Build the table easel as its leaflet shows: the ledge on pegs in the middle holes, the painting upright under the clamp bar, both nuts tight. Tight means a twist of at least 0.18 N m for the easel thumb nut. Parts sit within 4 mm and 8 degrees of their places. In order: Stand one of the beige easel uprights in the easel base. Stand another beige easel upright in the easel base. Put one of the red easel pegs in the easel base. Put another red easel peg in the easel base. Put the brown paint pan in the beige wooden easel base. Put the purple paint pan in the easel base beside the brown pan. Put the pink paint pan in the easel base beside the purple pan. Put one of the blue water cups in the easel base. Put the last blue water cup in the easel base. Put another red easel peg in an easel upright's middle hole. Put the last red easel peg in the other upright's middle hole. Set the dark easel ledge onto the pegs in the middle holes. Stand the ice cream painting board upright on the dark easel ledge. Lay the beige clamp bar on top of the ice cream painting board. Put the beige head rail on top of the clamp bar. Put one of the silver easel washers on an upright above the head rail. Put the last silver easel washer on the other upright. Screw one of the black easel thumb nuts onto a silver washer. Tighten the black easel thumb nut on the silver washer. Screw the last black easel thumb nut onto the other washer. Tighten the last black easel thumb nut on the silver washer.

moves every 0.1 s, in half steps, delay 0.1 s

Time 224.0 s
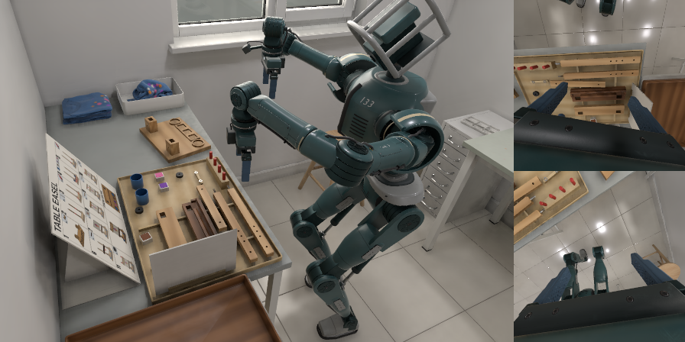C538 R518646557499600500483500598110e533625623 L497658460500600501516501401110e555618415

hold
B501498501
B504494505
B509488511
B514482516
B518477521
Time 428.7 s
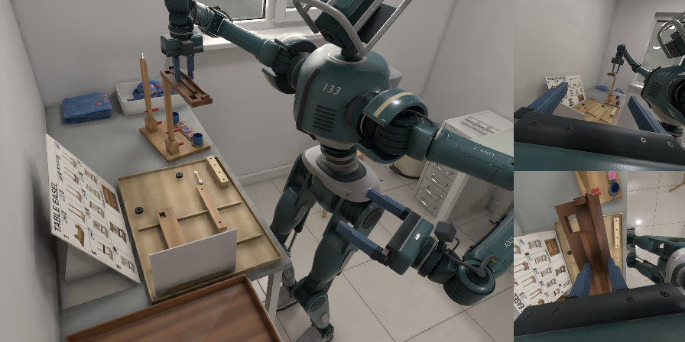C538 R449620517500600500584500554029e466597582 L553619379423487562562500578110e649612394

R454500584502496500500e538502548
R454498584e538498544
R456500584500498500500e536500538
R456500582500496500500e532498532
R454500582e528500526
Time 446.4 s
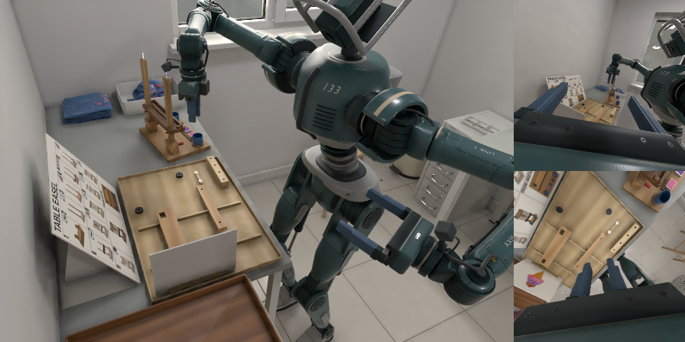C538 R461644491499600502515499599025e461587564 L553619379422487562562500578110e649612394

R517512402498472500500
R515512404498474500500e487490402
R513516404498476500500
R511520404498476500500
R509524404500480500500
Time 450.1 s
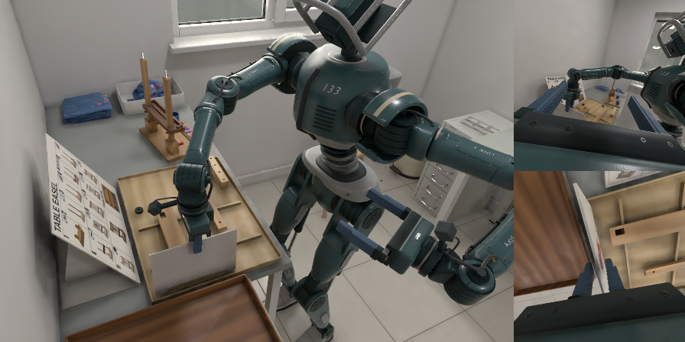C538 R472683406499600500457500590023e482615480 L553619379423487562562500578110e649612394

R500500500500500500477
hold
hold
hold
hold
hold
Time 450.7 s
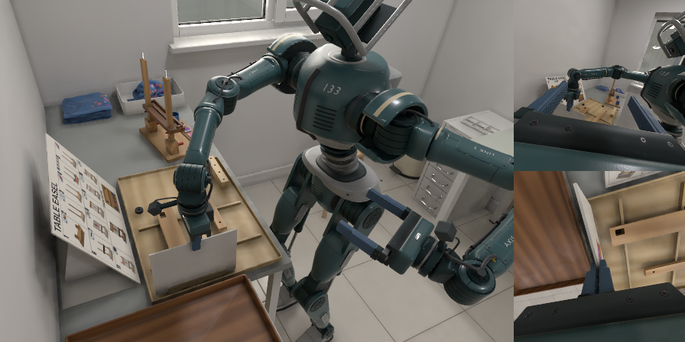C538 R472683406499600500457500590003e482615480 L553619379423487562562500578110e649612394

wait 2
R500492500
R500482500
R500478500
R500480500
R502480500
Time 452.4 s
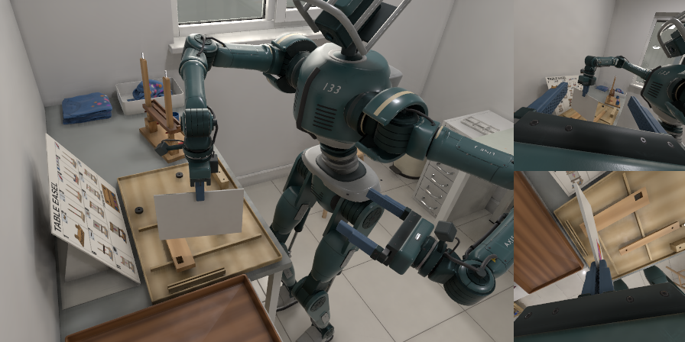C538 R472660433499600500486500599003e463594508 L553619379423487562562500578110e649612394

R505468596502532500500
R503466596500532500500e484462590
R503466598500532498500
R501470598502530498500
R499474596502530500500
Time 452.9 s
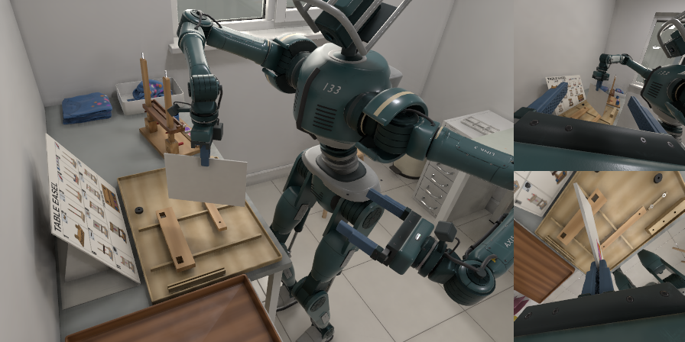C538 R473651458499600500514500599003e458585532 L553619379423487562562500578110e649612394

R495478596502530500500
R493480598502530500500
R491484598500530498500e513496602
R489488598500530498500
R485490598502528500500
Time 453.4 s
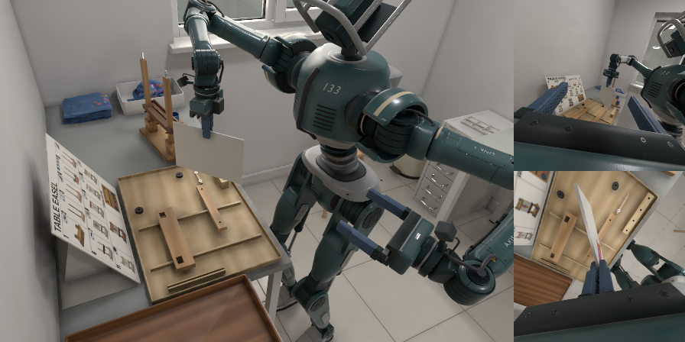C538 R471646483500600500540500592003e460584559 L553619379423487562562500578110e649612394

R483490598502528500500
R485490598502530500500
R485490598500530500500
R483490598500528500500e547538596
R481490598502528498500
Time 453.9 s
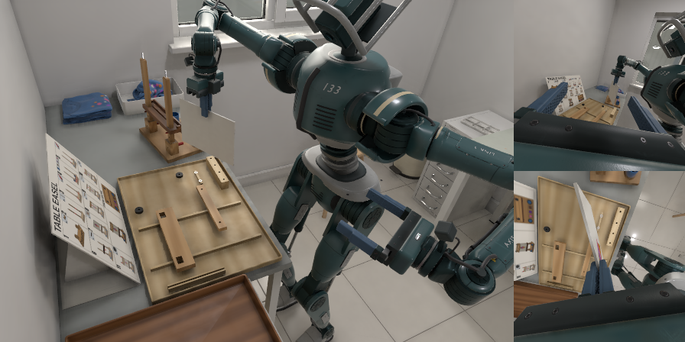C538 R466644509500600500562500578003e470592585 L553619379423487562562500578110e649612394

R479490598502528500500
R477492598502528500500
R473492598502524500500
R467492594502518500500
R460494590500512500500
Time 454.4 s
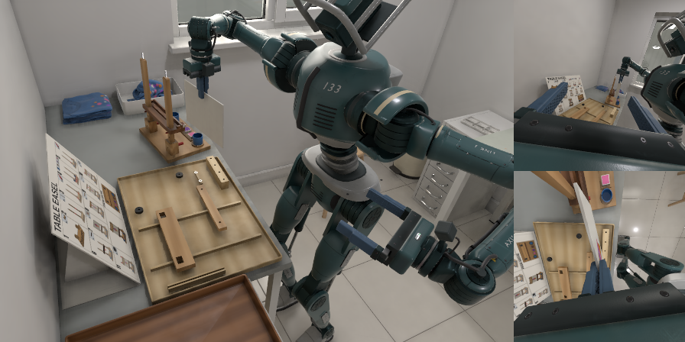C538 R460641534500600501578500563003e484607603 L553619379423487562562500578110e649611394

R452498588
R446502586e532540520
R440502584
R440500582
R440498580
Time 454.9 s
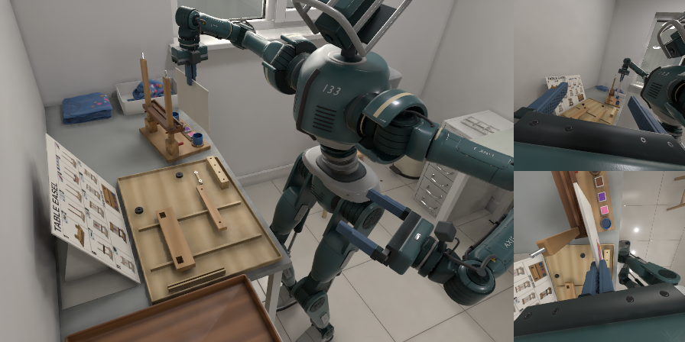C538 R448641554500600500579500561003e492616608 L553619379422487562562500578110e649613394

R442502582
R440502580502500500500
R432504572
R426504556504500498500
R426506530
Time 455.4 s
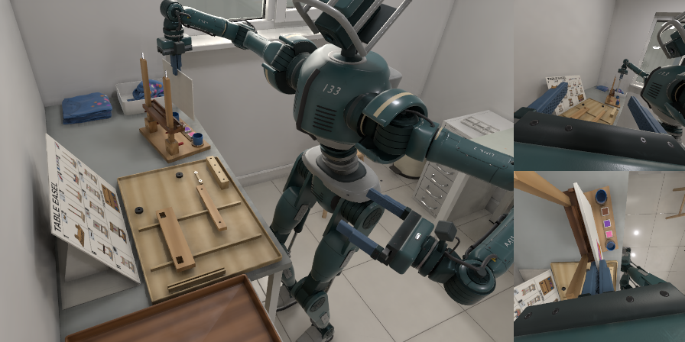C538 R430642574501600501579499561003e491615608 L553619379422487562562500578110e649613394

R432508506504500496500
R446506492e460464472
R460504488504500498500
R478506494
R492512500
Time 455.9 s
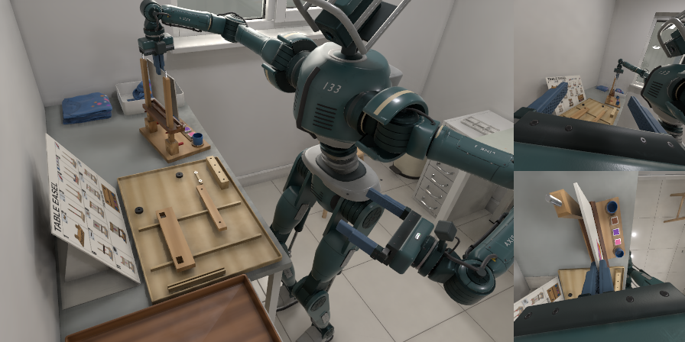C538 R417644574504600504579495561003e483608602 L553619379423487562562500578110e649611394

R498510502
R500512500
R500512500
R502510500
hold
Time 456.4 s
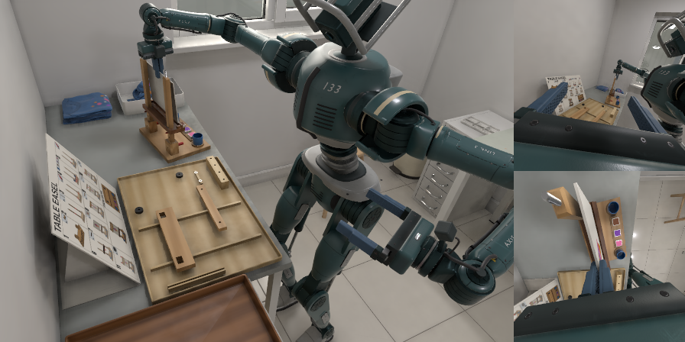C538 R417647574504600504579495561003e483608603 L553619379423487562562500578110e649611394

hold
R500500500
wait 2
R498500500
R498504498500498500500
R498506498502498498500
R498506498
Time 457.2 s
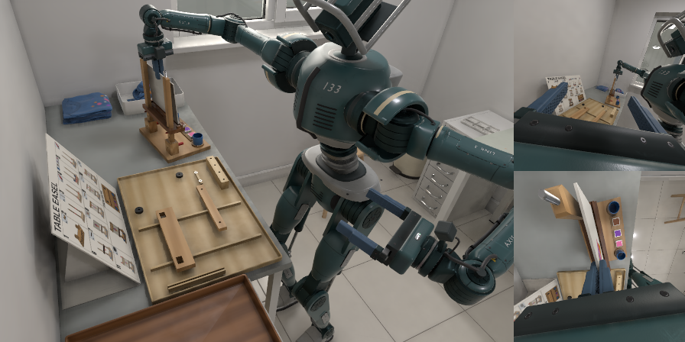C538 R417648574504600504579495561003e483609603 L553619379423487562562500578110e649611394

R496506498502500498500
R496508496502500498500
R496508498502500496500
R496508498
R498506500502500498500
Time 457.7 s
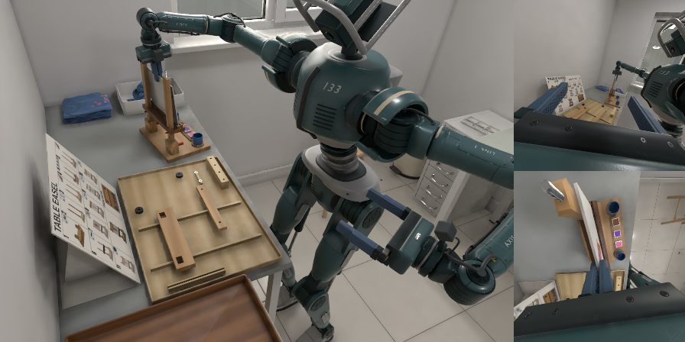C538 R416650573506600506579491561003e482608601 L553619379422487562562500578110e649611394

R498504500
hold
R500502500
hold
R500502500
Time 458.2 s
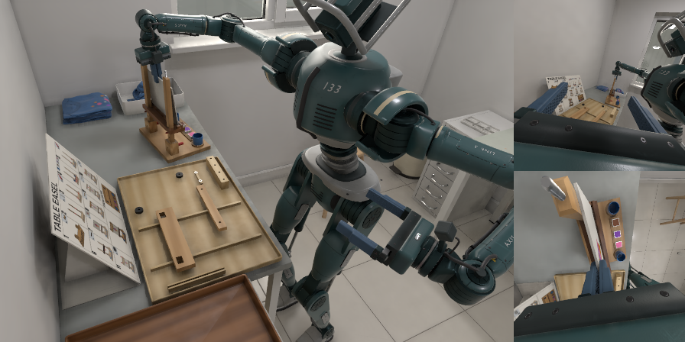C538 R416651573507600506579491561003e481608601 L553619379423487562562500578110e649611394

hold
R500502498
hold
R500502498
hold
hold
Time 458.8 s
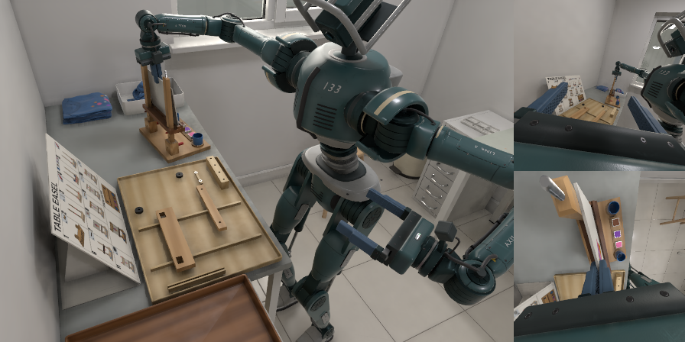C538 R416651573507600506579491561003e481608601 L553619379423487562562500578110e649611394

hold
R500504500500500500514
hold
hold
hold
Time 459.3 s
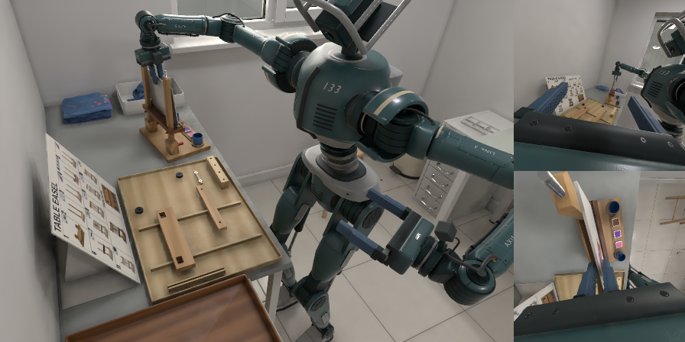C538 R416652573507600507579490561017e481608601 L553619379423487562562500578110e649611394

hold
hold
R498478500
R500454500
R520436504496500504500
R546434508494500508500
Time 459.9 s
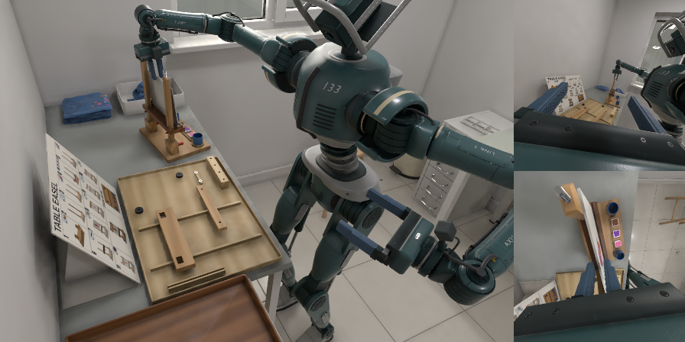C538 R417644573506600505579492561017e481607601 L553619379422487562562500578110e649611394

R568448500494502510500
R574466480494502508504
R566484450496504504500
R554494426498504500500
R546500412498504498500
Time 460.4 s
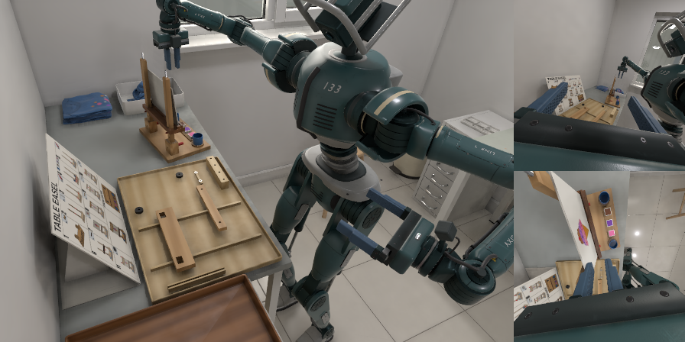C538 R434635565499600501580500559021e489611607 L553619379423487562562500578110e649611394

R544502410498504498500
R544504410500506498500
R542506410
R542506410498504500500
R542508410498504500505
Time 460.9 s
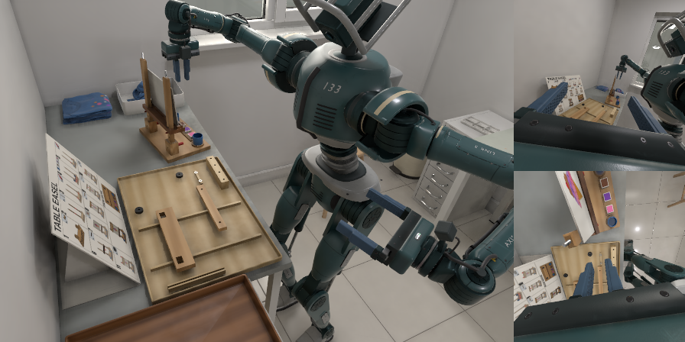C538 R445636542500600501583500556021e483607603 L553619379423487562562500578110e649611394

R537516408500506498500e462466466
R527526404500504498506
R515534406498504500500
R506540410498504500505
R500544414498504500500
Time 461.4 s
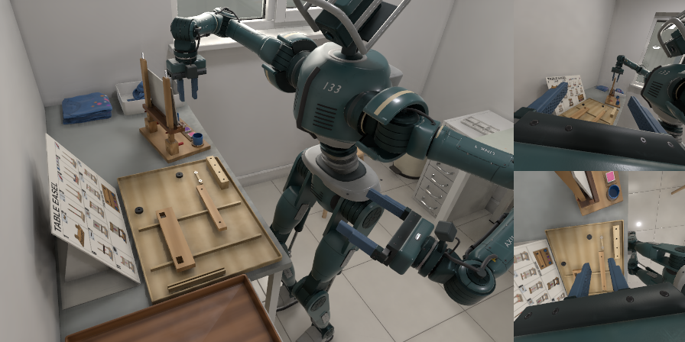C538 R451643518500600501585499553036e472599590 L553619379422487562562500578110e649611394

R498546414498504500505
R498546414498506500500e456482428
R502544414500504500506
R500544414500504500500
R500546412498504500505
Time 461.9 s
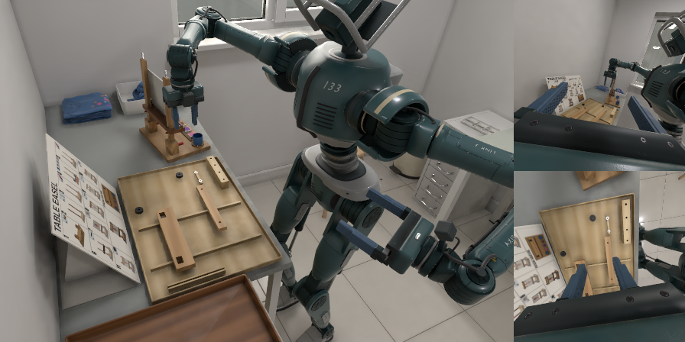C538 R452653498500600502587499550047e462596575 L553619379422487562562500578110e649611394

R498544410498504500500
R499544408498504500505e477504408
R501544408498504502500
R502542412500504502504
R502544416500504500500
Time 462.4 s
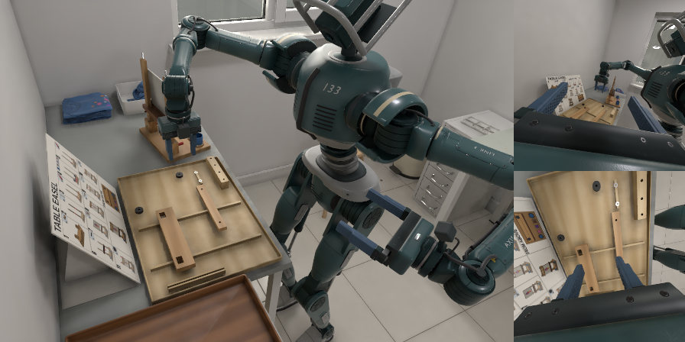C538 R452666472500600502589499546061e454598547 L553619379422487562562500578110e649612394

R500552418498504500500
R494560424
R490564430
R488568436
R486572438500500502504
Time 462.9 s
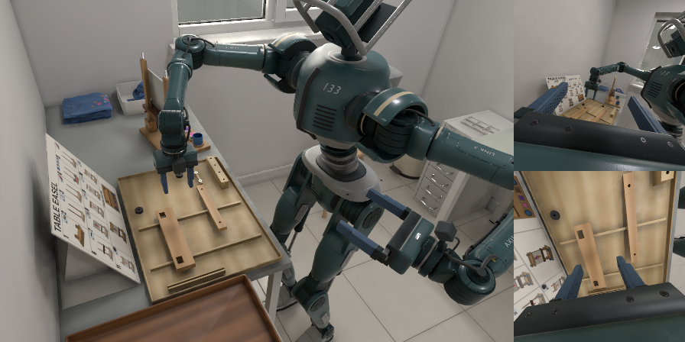C538 R451682453501600501590499544061e454607526 L553619379422487562562500578110e649612394

R486578442
R486580448500500500497
R490576464498500500500
R494568480
R496554492
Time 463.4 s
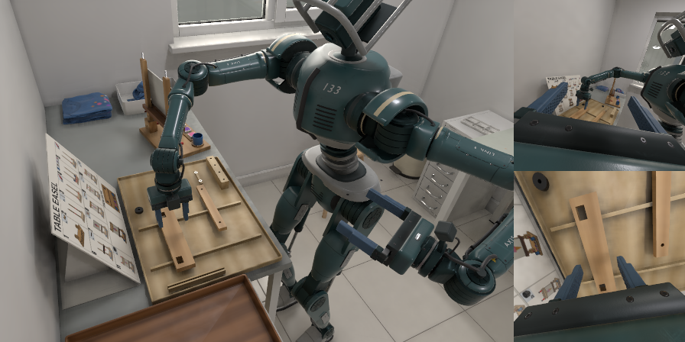C538 R449701441501600501590499544062e459620512 L553619379422487562562500578110e649612394

R498540498
R498522500
hold
hold
hold
hold
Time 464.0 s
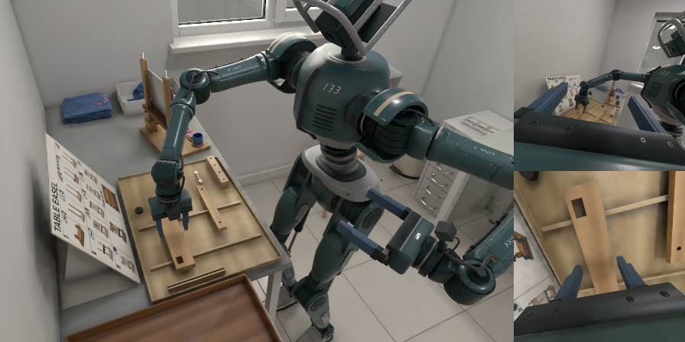C538 R448707441500600501590499544062e460624510 L553619379423487562562500578110e649612394

R500506500
R500512500
R502520500
R500524500
R500524500
R500520500
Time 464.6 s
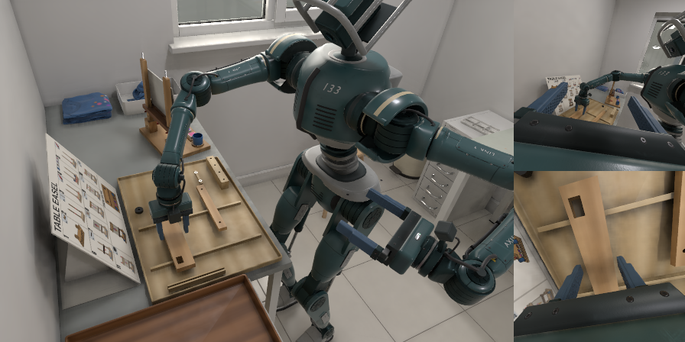C538 R448711441500600501590499544062e461627509 L553619379423487562562500578110e649612394

R500514500
R500510500
hold
hold
hold
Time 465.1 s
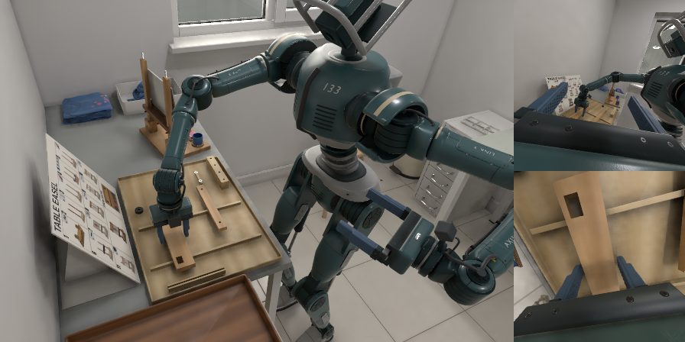C538 R448714441500600501590499544062e461628509 L553619379423487562562500578110e649612394

R500500500500500500460
R500500500500500500460
R500500500500500500460
R500500500500500500460
R500500500500500500490
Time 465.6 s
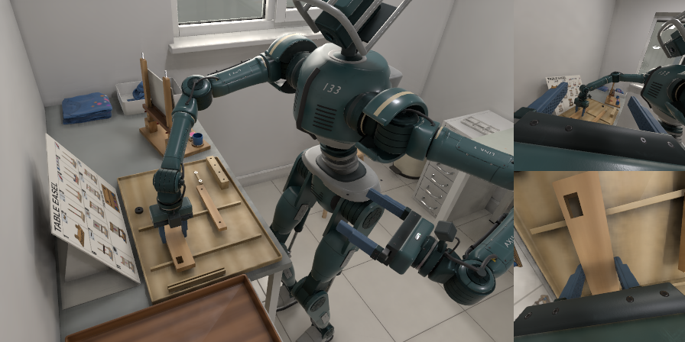C538 R448714441500600501590499544051e461628509 L553619379423487562562500578110e649612394

R500500500500500500490
R500500500500500500490
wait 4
R502476500
R502452500e490462506
R504424506
R508410516
R512404524
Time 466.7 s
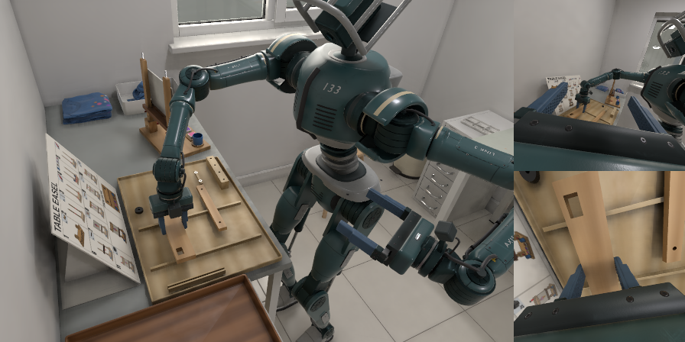C538 R450700442500600500590500544051e458618513 L553619379423487562562500578110e649612394

R514408532
R518412540
R520414546
R522414546
R520414546
